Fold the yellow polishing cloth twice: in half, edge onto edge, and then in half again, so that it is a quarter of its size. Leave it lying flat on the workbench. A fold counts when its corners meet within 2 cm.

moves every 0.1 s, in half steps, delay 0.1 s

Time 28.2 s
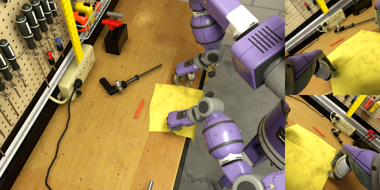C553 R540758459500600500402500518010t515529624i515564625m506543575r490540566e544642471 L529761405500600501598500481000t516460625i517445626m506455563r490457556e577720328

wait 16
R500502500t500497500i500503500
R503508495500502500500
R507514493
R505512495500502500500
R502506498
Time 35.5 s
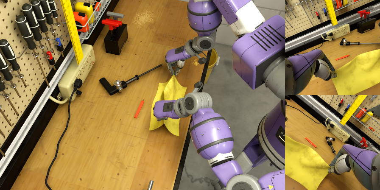C553 R525737461499600500402499520000t515538626i518553626m506545563r490543556e549614454 L514736408505596526598500480000t516460625i517445626m506455563r490457556e564699321

R441434511e550446472 L441436509518500497500e469414495
R443464511501500504500e525480494 L440466507518500501500e482446499
R451500509501500510500 L448502506517500507500e496492501
R482530503502500514500 L482528503508500513500
R517544495502500516500 L518542497494500517500
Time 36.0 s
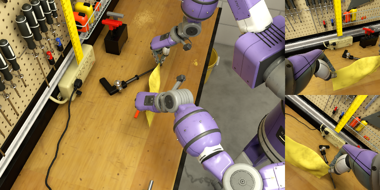C553 R512726464496600501402496520000t514539626i518552626m506545563r490543556e553609451 L500726411505591540598504480000t516460625i517445626m506455563r490457556e559688320

R545546493502500516500 L544544495489498518500e518546483
R551538492502500514500 L554538494488498516500e520544485
R555540492502500512500 L558540493488498516500e522546487
R555542492502500514500 L553542492486496516500e529558494
R553548490502500516500 L550548494484496517500e539576504
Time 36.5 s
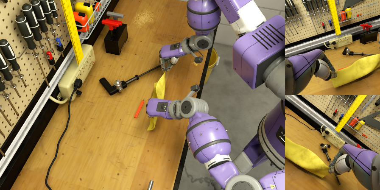C553 R522738462482598503404482519000t514539626i518552626m506545563r490543556e547626464 L511738409488594532596519480000t516460625i517445626m506455563r490457556e566702316

R549550491503500518500 L550550494485496520500e548582511
R547552493505500517500 L550552496483496523500e557584516
R545552493505500517500 L546552495483494521500e560578519
R543550491503500518500 L544550495483492521500e564572523
R541546492502500516500 L542546496485492520500e566566524
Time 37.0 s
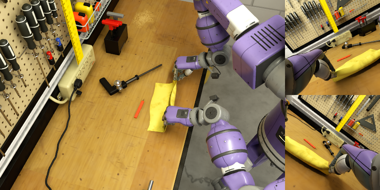C553 R533750460468595506407468518000t513539626i518552626m506545563r490543556e548648477 L522750406471594519593532481000t516460625i517445626m506455563r490457556e577719319

R538538494502500512500 L538536496488494516500e562556519
R534528495501500508500 L534528497491496509500e555544514
R525516494501500506500 L526516496495498507500e542530510
R518508497 L518510497e529518504
R510504499 L510506499e514510502
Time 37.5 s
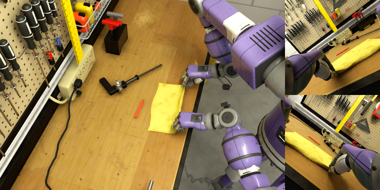C553 R542759458459591508411458518000t513539626i518552626m506545563r490543556e553668482 L531758405459591509589542482000t516460625i516445626m506455563r490457556e592732322

hold
hold
hold
Rt503513495i500490496m500500501r500499501 Lt500490497i501510497r500500501
Rt502504498i498499499m500499505r500498504 Lt500498498i500503498m500501504r500502504e509504505
Rt502494499i497508500m500499509r500499505 Lt499507499i499494499m500503506r500503507
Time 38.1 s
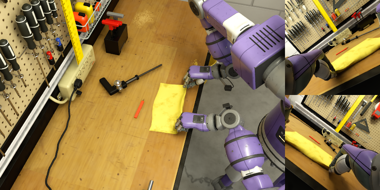C553 R544759458459591508411458518000t512539625i517553626m506544564r490542557e553670482 L532759405459591509589542482000t515460625i516445626m506456564r490458557e595734323

Rt502491499i498511499m500501508r500498507 Lt500510500i499491500m500501506r500501506
Rt503490499i499512499m500500503r500498507 Lt500511500i499490500r500501506
Rt501494500i499507500m500500502r500499505 Lt500506500i499495500m500500502r500500504
Rt500498500 Lt500502500m500500502
Rm500500502 Lm500500502
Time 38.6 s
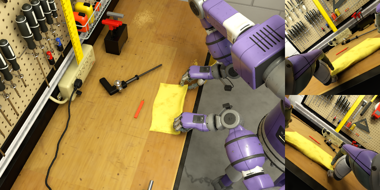C553 R544759458459591508411458518010t515529624i515565625m506544572r490540566e553670482 L532759405459591509589542482010t515471624i515436625m506457571r490460566e595734323

Ri500499500 Lm500500502
Rm500500502 L500498500m500500502
R500498500 L500496500m500500502
R500494500 L500496498m500499502
R500488502500496500500 L499490496
R503480506502488498500 L503480491
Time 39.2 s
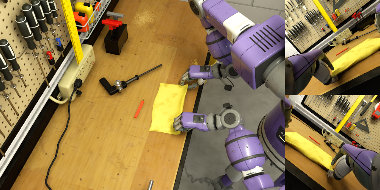C553 R544758458459591508411458517010t515529624i515564625m506544575r490540566e553669482 L532758404459591509589542482010t515471624i515436625m507457574r490460566e595734323

R505472507505478495500 L504470485
R507468507507470491500 L505462479
R503472504507466491500 L502462475498500500500
R496482499505464491500 L500466474498500498500
R493490493505464491500 L498470472499500496500
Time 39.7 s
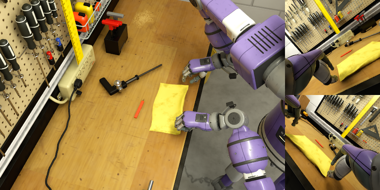C553 R545751459463593503407463493010t515529624i515564625m506544575r490540566e549657479 L533749399458591508589542481010t515471624i515436625m507456574r490460566e594733319

R490494487507464491500 L496474470499502494500
R485494484507466491500 L494476471497502494500
R483494480507466491500 L492476471497504492500
R483494478507464491500 L489478469497504490500
R480494475507464491500 L487480468497504490500e482480472
